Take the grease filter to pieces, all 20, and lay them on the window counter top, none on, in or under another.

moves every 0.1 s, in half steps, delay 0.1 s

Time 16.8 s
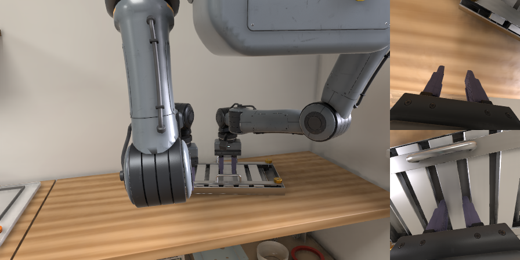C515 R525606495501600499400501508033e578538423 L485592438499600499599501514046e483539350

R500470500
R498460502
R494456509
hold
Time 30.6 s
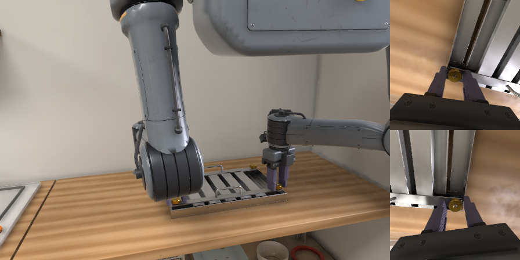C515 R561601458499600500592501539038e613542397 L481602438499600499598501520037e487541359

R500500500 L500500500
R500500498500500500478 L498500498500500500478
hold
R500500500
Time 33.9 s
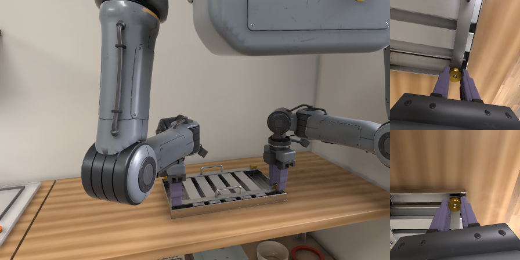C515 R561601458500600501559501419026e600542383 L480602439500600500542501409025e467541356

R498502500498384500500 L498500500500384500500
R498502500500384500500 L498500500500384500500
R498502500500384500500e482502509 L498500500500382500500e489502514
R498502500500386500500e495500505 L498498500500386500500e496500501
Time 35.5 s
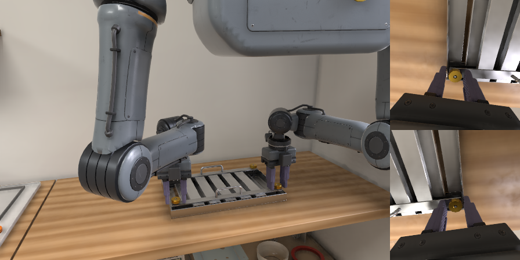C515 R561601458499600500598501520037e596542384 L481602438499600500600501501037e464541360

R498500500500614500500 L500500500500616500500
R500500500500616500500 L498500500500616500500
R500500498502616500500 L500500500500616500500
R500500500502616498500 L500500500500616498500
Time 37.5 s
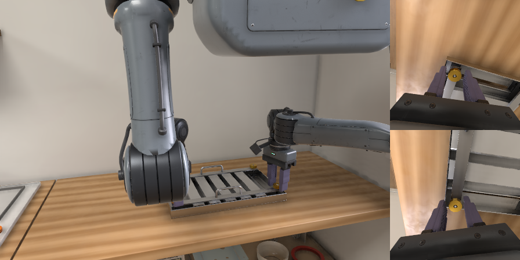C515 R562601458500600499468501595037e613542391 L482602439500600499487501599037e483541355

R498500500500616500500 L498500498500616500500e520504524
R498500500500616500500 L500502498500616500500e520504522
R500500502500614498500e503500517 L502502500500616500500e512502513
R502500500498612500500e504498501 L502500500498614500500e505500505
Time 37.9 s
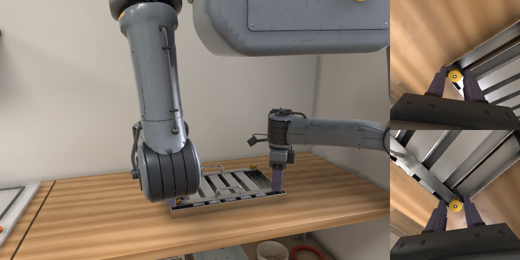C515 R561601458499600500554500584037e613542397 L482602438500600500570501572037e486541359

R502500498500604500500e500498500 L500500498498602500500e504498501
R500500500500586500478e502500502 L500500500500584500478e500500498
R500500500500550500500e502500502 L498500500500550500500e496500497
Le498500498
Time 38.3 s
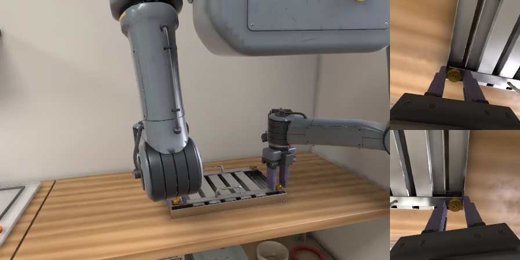C515 R561601458499600500593501537037e613542397 L481602438499600499598501518037e486541359

hold
hold
hold
hold
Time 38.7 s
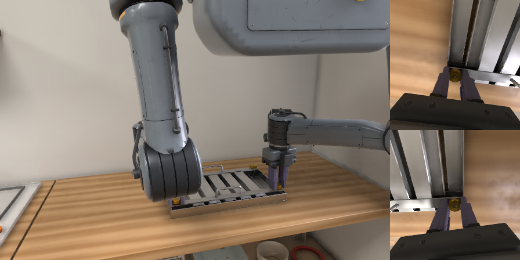C515 R562601458499600500593501537025e613542397 L481602438499600499598501518026e486541358

hold
R498500500500464500500 L502500500500464500500
R498500498500424500500 L500498502500424500500
R498500500500402500500 L500498502502402500500
R498500500500390500500 L500498502502390500500
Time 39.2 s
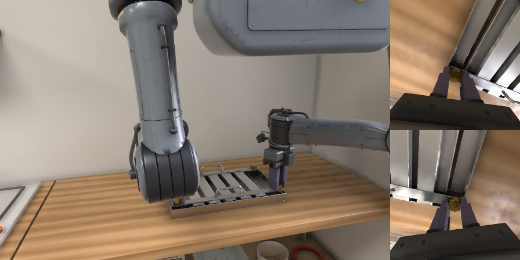C515 R562601458499600500566501575025e613542393 L481602438499600499579501561026e484541355

R498500500500384500500 L502498502500384500500
R498500498500382500500 L502500502500384500500
R498500498500382500500 L502498502500384500500
R498500498500384500500 L502498502500384500500
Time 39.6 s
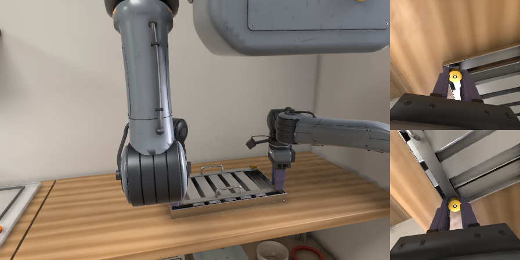C515 R562601458500600499482501598025e613541387 L482602438500600499501501600026e480540351

R498500498500384500500 L502498502500384500500
R498500498500384500500 L500498502500384500500
R498500498500384500500 L500500502500384500500
R498500498500382500500 L500500502500384500500
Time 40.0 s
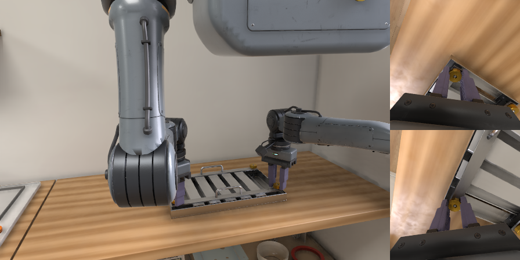C515 R561601458500600499418501557025e612541384 L482602439501600499430501572026e478539349

R498500500500382500500 L500500502500384500500
R498500500500384500500 L498500500500384500500
R498500500500384500500 L498500500500384500500
R498500498500384500500 L500498500500384500500
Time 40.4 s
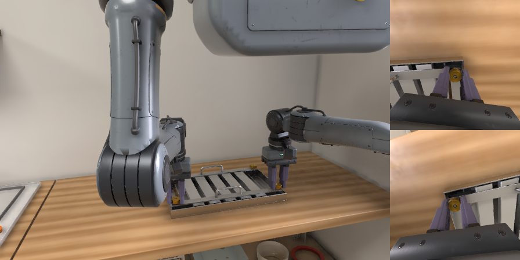C515 R561601458501600500408501461025e608541381 L481602440501600500402501480026e474539349

R500500498500384500500 L500498500500384500500
R500500500500382500500 L500498500500384500500
R500500500500382500500 L500498500500384500500
R500500500500386500500 L500498500500384500500
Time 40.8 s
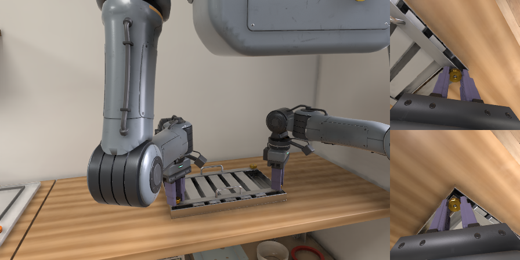C515 R561601458500600501474501403025e604541381 L481602440500600501455501411026e470540351

R500500500500386500500 L500500500500384500500
R500500500500384500500 L500500502500384500500
R500500500500384500500 L500500502500384500500
R500500500500384500500 L500500502500384500500
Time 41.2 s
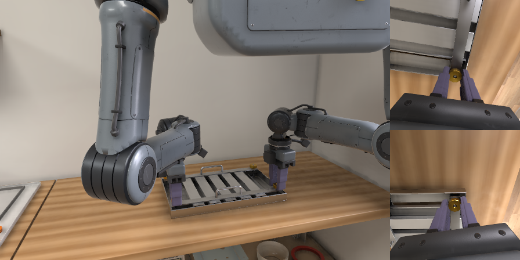C515 R561601458500600501558501419025e599542382 L480602439499600501542501409026e467541356

R500500500500384500500 L500500502500384500500
R500500500500384500500 L500500502500384500500e487504524
R500500500500382500500e484502509 L500500502500384500500e496502511
R498500500500384500500e499500504 L500500502500386500500e499500504
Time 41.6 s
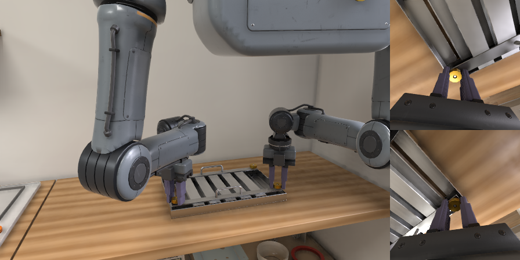C515 R561601458499600500600501495025e594542384 L480602438499600500597501476026e464541361

R498500500500396500500e502500500 L500498502500396500500e500500502
R498500502500414500514e498500500 L500498502500414500514e496502507
R498500502500450500512 L500498502500450500511
L500500502500484500500
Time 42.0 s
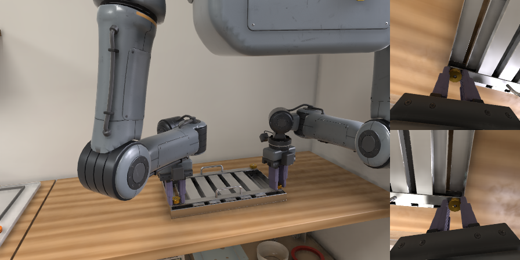C515 R562601458499600500584501555029e593542385 L481602438499600499593501537031e463541362

L500500502
R500498500500506500500 L502500500500506500500
R502500500500536500500 L500500500500538500500
R502500500500572500500 L498502498500572500500
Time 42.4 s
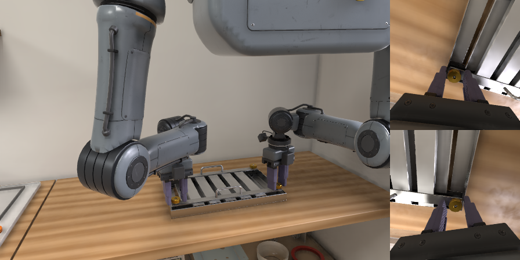C515 R561601458499600500589501545037e594542384 L481602438499600500597501526037e463541361

R502500498500598500500 L502500498500596500500
R498500498500612500500 L502498498500610500500
R498498500500616500500 L500498500500616500500
R500500500502616500500 L500500500500616498500
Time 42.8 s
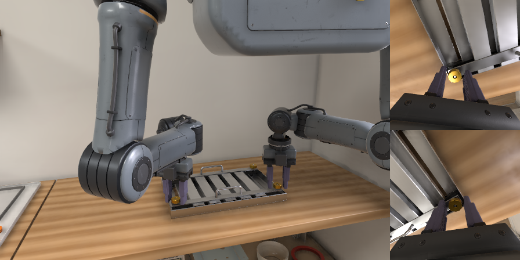C515 R561601458499600500594501465037e599542382 L480602439499600500585501448037e466540356

R500502498500614498500 L502500500500616498500
R502500498500614498500 L502500498500616500500
R498500500502616500500 L498500500500616500500
R500500500502616500500 L500500500500616500500
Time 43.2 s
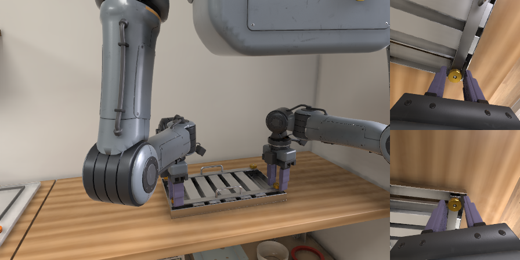C515 R561601458500600501532501405037e606541381 L480602439499600500512500401037e470540352

R500500500500616500500 L502500500500614500500
R500500500500616500500 L500498500500614498500
R500500500500616500500 L500498500500616498500
R502500500500616500500 L500500500500616500500
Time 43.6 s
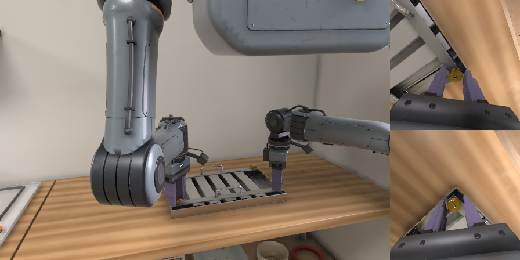C515 R561601458501600500455501411037e608541381 L481601440501600501439501421037e472539350

R500500500500614500500 L498500500500616500500
R498500500500616500500 L498500500500616500500
R500500500500616500500 L500500500500616500500
R500500502500616500500 L500502500500616500500
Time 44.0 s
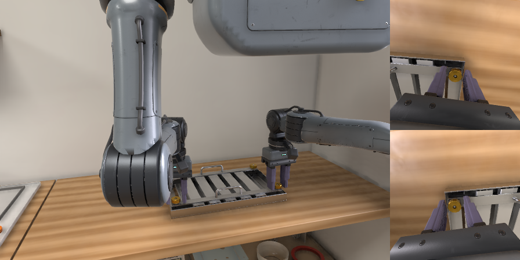C515 R561601458501600499400501490037e611541384 L482602439501600500400501510037e477539349

R500500502500616500500 L500502500500614500500
R500500500500616498500 L500500500500616500500
R500500502500614498500 L500500502500616500500
R500502502500616500500 L500500502500616500500
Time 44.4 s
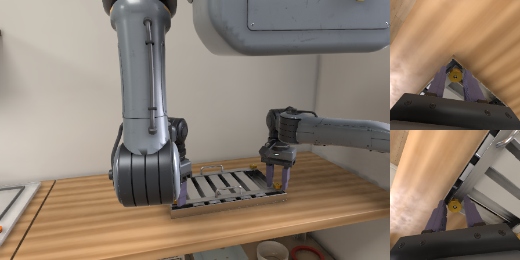C515 R561601458501600499430501571037e613541389 L482602439500600500445500584037e480540351

R500502500500616500500 L498500502498616500500
R500500498500616500500 L498500500498616500500
R500500500500616500500 L502500502500616500500e523506529
R500500500500616500500 L502500500500616500500
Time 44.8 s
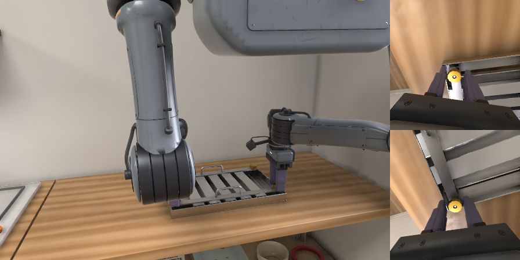C515 R561601458499600499512501599037e613542394 L482602438500600499532501595037e485541356

R500500500500616500500e502500523 L500500500500616500500e517502520
R502500500500614500500e502500509 L502500498500614500500e507500505
R500502498498602500500e502500500 L500500498500602500500e504500501
R500500500500584500478e501500504 L500500500500584500478e502500498
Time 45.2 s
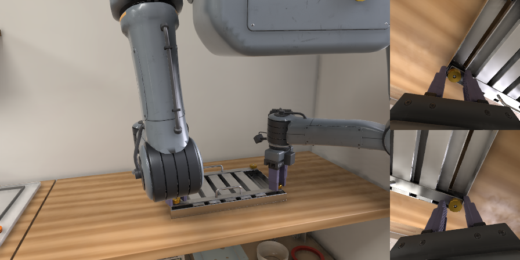C515 R561601458499600500583501556037e613542397 L481602438499600500592501539037e487541359

R500500500500550500500e501498506 L500500500500550500500e500498498
R500500500e501498504 Le498498498
Re502500502
R498500500500500500500
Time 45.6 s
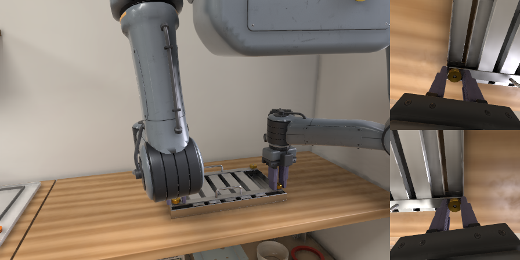C515 R562601458499600500593501536026e613542398 L481602438499600500598501518026e487541358

hold
hold
hold
R498500500500462500500 L500500500500464500500
R498500502500424500500 L500498500500424500500
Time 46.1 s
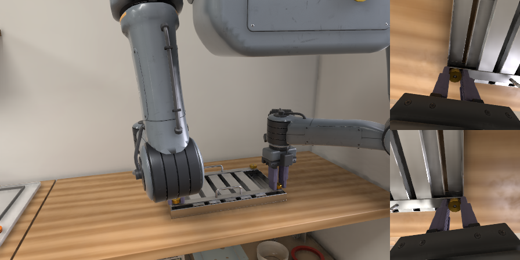C515 R562601458499600500588501547026e613542397 L481602438499600500596501529026e486541358

R498500502500402500500 L500498500500402500500
R498500500500388500500 L500498500500390500500
R498500500500382500500 L500498500500384500500
R498500500500384500500 L500498500500382500500
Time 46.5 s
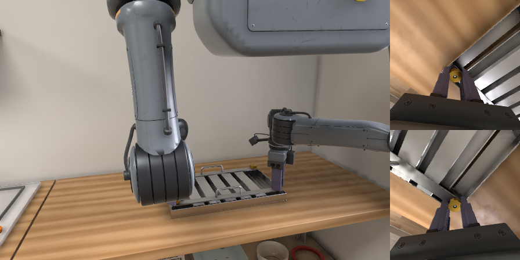C515 R562601458500600499526501596026e613542391 L482602438500600499545501589026e483540353

R496500499500384500500 L500498500500382500500
R496500499500384500500 L500498500500382500500
R496500497500384500500 L500498500500382500500
R496498497500384500500 L500498500500384500500
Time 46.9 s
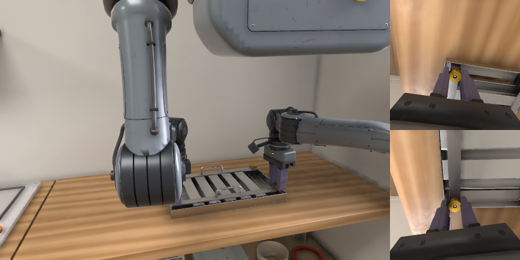C515 R562601458501600499441501581026e613541386 L482602439500600499458501591026e479540350

R496498497500382500500 L500498500500384500500
R496498497498384500500 L500500500500384500500
R496498497498384500500 L500500502500384500500
R496498497498382500500 L500500502500384500500
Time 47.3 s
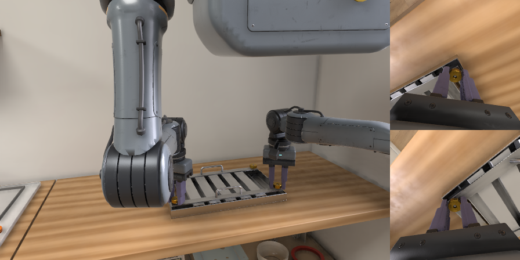C515 R561601458501600500400501505026e611541383 L482602439501600500403501524026e475539349

R498498498498382500500 L500500500500384500500
R498498498498384500500 L500498500500382500500
R498498498498384500500 L500498500500384500500
R500498498500384500500 L500498500500384500500
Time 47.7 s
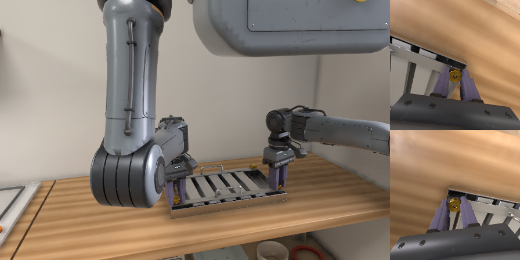C515 R561601458501600501434501425026e607541381 L481602440501600501421501439026e471539350

R500498500500384500500 L500498500500384500500
R500498500498384498500 L500498500500384500500
R500496500500384500500 L500498500500384500500
R500496500500384500500 L502498500500386500500
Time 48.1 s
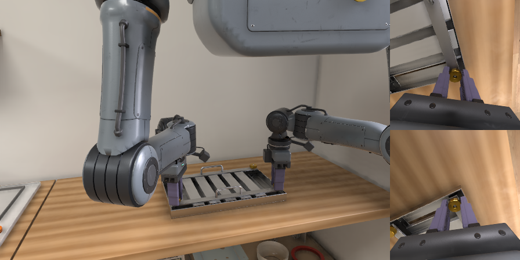C515 R561601458500600501518501402026e603542381 L480602439500600501498501400026e468540353

R500496500500384500500 L502498500500384500500
R500496500500386500500 L500498500500384500500
R498496502500384500500 L500498500500384500500
R498498502500384500500 L502498500500384500500e485502526
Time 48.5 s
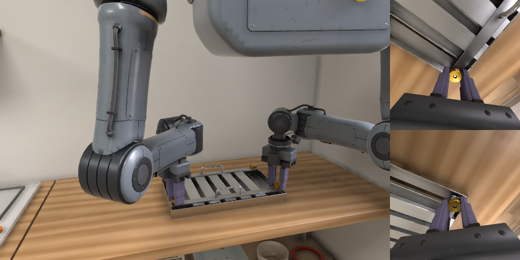C515 R561601458499600501588501453026e597542383 L480602439499600500577501436026e464541359

R498498502500384500500e477500512 L502498500500384500500e491500516
R498498500500386500500e489500504 L502498500500386500500e492500509
R500498500500396500500e496500499 L500498500500398500500e493500503
R498498500500414500500e494500499 L500496502500414500500e491500504
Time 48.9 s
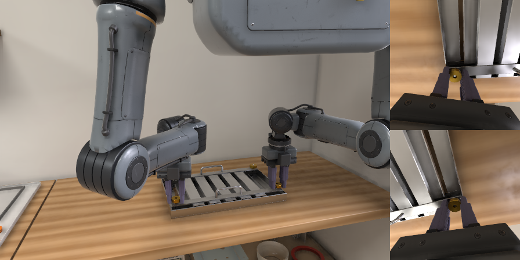C515 R561601458500600500594500535026e594542384 L481601438499600500599501516026e463541361

R498490500500450500500e483498493 L500488502500450500500e477498512
R498482500 L500480502500484500500
R498478500 L500476502
R498478500 L500476500
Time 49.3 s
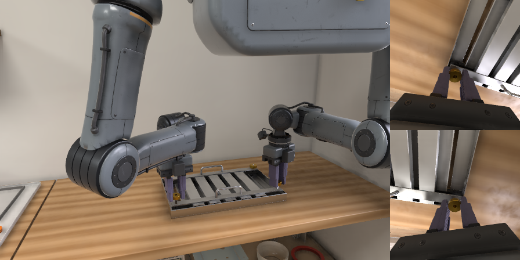C515 R561597458499600500583500555026e589541382 L481598438499600500592501538026e456540364

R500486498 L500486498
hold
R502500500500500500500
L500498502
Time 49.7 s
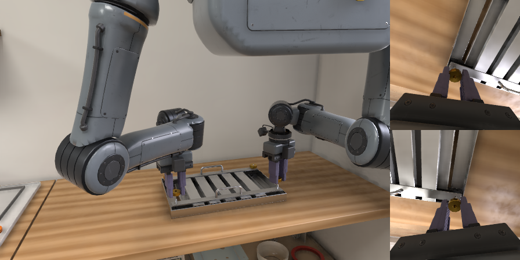C515 R561596458499600500583501555026e586541381 L481596438499600500593501538026e453539365

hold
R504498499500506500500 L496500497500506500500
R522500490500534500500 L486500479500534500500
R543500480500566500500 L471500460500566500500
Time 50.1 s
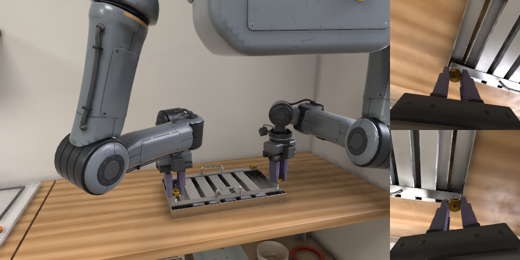C515 R563595457499600500589501545026e587541380 L480596437499600500596501527026e453539362

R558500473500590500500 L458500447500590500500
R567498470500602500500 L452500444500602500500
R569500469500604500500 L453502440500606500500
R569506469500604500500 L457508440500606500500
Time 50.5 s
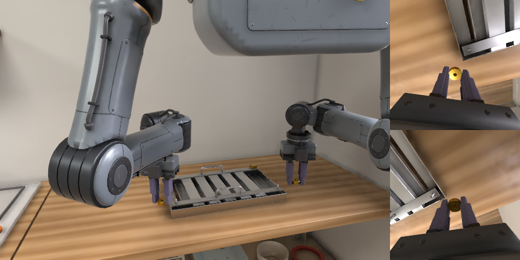C515 R577596450499600500596501472026e592537368 L469596425500600500589500454023e463536343

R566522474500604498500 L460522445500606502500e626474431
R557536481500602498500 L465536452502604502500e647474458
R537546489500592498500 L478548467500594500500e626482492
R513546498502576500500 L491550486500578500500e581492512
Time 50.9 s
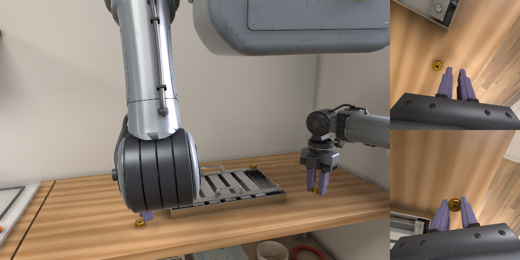C515 R589603446500600500550500413026e602534361 L462603415500600500532500405015e492531334

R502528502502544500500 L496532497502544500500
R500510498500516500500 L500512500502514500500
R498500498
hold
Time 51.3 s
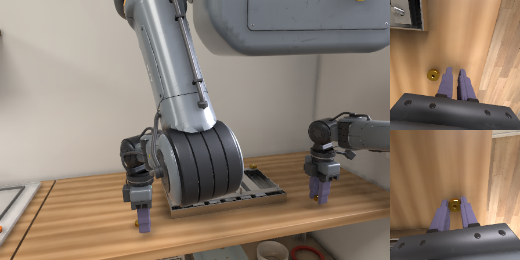C515 R589607446500600501531501405026e606534361 L461607415500600501512501401015e498530336

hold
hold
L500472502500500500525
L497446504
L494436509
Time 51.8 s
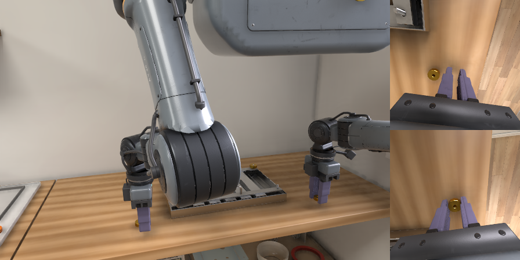C515 R589607446500600501531501405026e606534361 L461603415500600501512501401015e492530333

L492438521
L477464542
L466496557
L477520544
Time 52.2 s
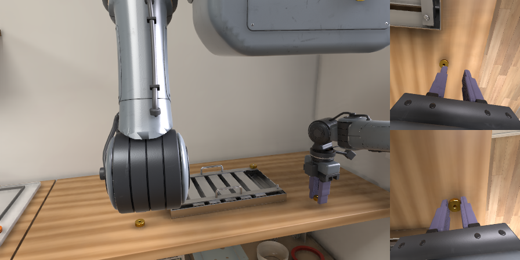C515 R589607446500600501531501405026e606534361 L458593420500600501512501401040e482532334

L492532519
L499524504500500502500
L500508502500500502500
L498500500
